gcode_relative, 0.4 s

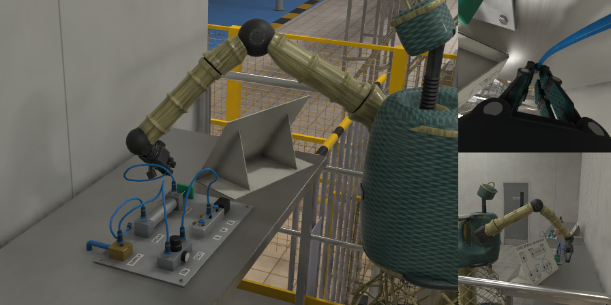R 805 -332 69, -28 -68 -67, 92 -38 1, 13. Base. Camera 526 1764 1036, 3 -92 -40, -100 -5 3

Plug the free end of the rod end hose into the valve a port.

G91 G1 X17.8 Y47.6 Z42.6 A4.4 B-2.0 C15.9 S0.1
